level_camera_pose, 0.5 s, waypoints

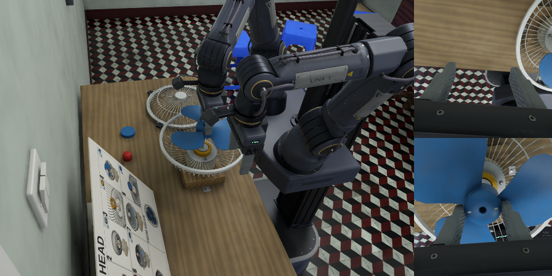R 55 670 742, -1 100 0, -22 0 98, 47. L 127 596 553, 0 100 0, -26 0 97, 69. Base. Camera 1678, 6 70 71, 100 -9 0
R514667435499600500478500598047 L532649388500600500474500597069 B500500500

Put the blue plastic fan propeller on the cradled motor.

R514670435499600500478500598028
